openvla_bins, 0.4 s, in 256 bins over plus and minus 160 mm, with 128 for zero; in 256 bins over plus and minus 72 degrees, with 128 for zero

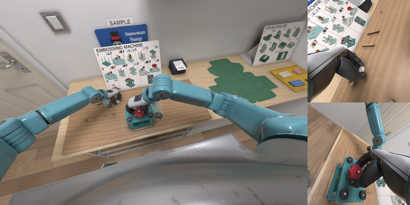R -77 48 518, 0 52 85, -99 -13 8, 49, tips 15 13 124, 24 77 125, 7 77 125. L -252 -11 714, 0 53 85, -38 78 -49, 20, tips 15 -28 125, 24 -62 125, 6 -63 126. Base. Camera 622, 0 -53 -85

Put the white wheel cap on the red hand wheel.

129 125 124 128 128 128 171 128 120 128 128 137 128 128 137 128 128 128 127 128 128 129 0 130 109 121 127 139 125 127 137 124 128 128 128
